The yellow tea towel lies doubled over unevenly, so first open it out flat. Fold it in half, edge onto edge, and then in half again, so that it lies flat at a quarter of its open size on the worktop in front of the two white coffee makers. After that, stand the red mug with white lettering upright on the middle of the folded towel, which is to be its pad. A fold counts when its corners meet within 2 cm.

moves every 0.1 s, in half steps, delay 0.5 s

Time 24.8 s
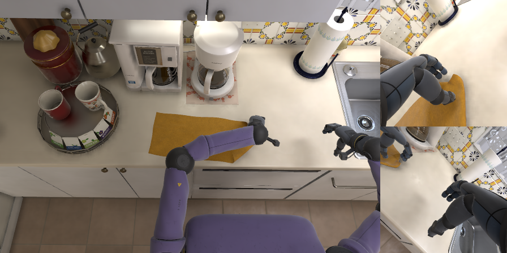C566 R635747342502600499483502599075t517495606i526585607m507585607e679752279 L573768363499600500474500403046t517490605i526429606m507429606e496717312

R447512510500508500500e472496531 L391502499500496500500
R448512508500508500500e475490526 L387504500498496500500
R450510506500508500500e473496527 L387502498498494500500
R450508506502508500500e468500530 L386500496500494500500
R450510506500508500500e472494527 L390502495500496500500
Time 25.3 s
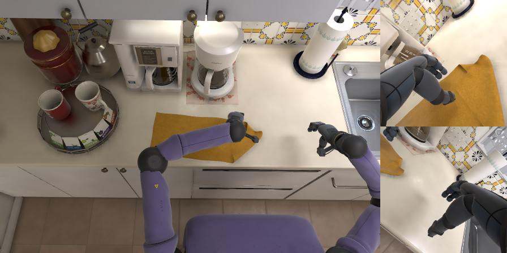C566 R621750346503600499490502600075t517495606i526585607m507585607e674750286 L549762363499600500479500402046t517490605i526429606m507429606e473712309

R448508508500508502500e470488528 L390500495500496500500
R449508510500506502500e466490529 L392500495500496500500
R449510512500506500500e465488527 L390500495500496500500
R457510510500506500500e470484521 L403498496500496502500
R476504504502504500500e484490512 L444498497
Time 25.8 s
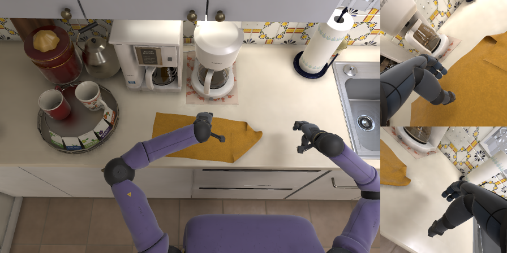C566 R608754348503600498498502600075t517495606i526585607m507585607e666749294 L519763363500600500484500401046t517490605i526429606m507429606e449714300

L485498497
R504498499
hold
hold
hold
